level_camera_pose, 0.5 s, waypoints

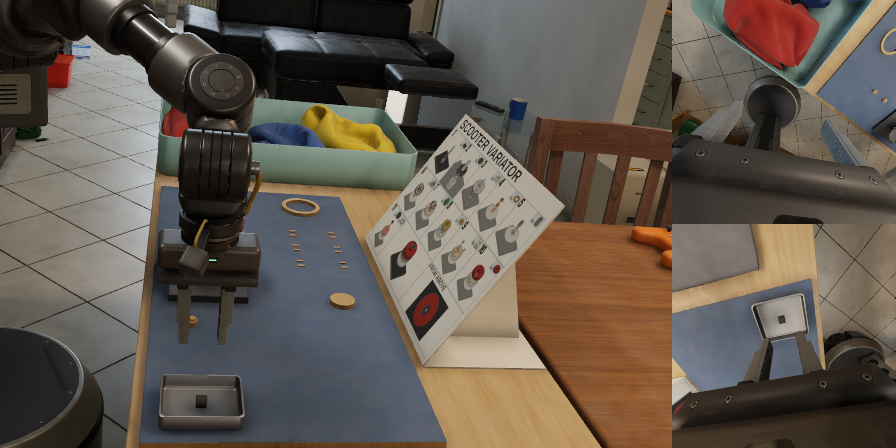R -89 502 791, 0 100 0, -99 0 -17, 33. L -318 299 1624, 0 100 0, 52 0 -85, 110. Base. Camera 623, 5 40 92, 99 -13 0
R478626448500600500401500483033 L420575656500600500552500415110 B500500500

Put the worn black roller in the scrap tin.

R466609454500600500401500483045
